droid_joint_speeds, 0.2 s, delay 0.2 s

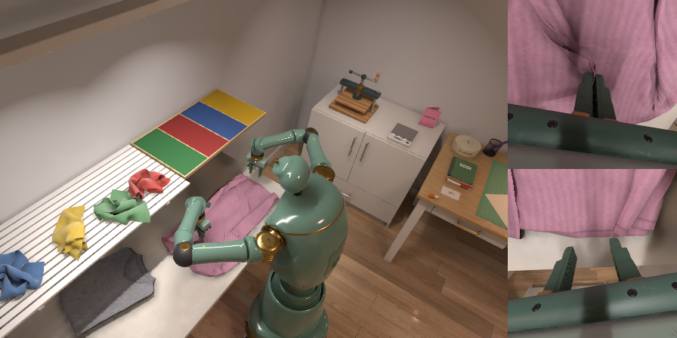R joints 104 55 -93 113 123 -107 -8, 486 -253 872, 0 0 -100, 98 17 0, 45. L joints 109 51 -105 113 126 -99 -4, 459 231 842, -13 -1 -99, -99 8 13, 3. Torso joints 214. Base. Camera -234 966 2302, 37 -61 -70, -81 -58 8

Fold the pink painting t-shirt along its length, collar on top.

[0.00, 0.00, 0.00, 0.00, 0.00, 0.00, 0.00, 0.59, -0.01, 0.02, 0.00, 0.02, -0.02, 0.01, 0.00, 1.00, 0.000, 0.000, 0.000, 0.00]
